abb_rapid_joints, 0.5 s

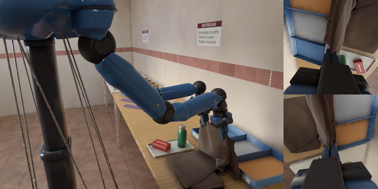R joints -13 36 63 -3 -86 -77, 678 -88 221, 23 0 -97, 97 0 23, 9. L joints -14 36 63 -3 -86 -76, 679 75 224, 24 0 -97, -97 0 -24, 8. Torso joints 836. Base. Camera 34 -865 720, 26 93 -28, 96 -28 -4
T_ROB_R: MoveAbsJ [-13.3,35.7,62.9,-3.3,-85.7,-76.6], vmax, fine, tool0;
T_ROB_R: g_MoveTo 8.9;
T_ROB_L: MoveAbsJ [-14.3,36.2,62.7,-3.1,-85.5,-76.0], vmax, fine, tool0;
T_ROB_L: g_MoveTo 8.2;
Set_torso [836.5];
Set_base [0.0,0.0,0.0];

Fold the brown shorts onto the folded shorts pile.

T_ROB_R: MoveAbsJ [-15.8,20.3,81.5,-6.4,-80.2,-74.0], vmax, fine, tool0;
T_ROB_R: g_MoveTo 5.3;
T_ROB_L: MoveAbsJ [-16.9,21.2,80.3,-6.6,-80.1,-73.4], vmax, fine, tool0;
T_ROB_L: g_MoveTo 4.6;
Set_base [-0.1,-0.2,0.0];
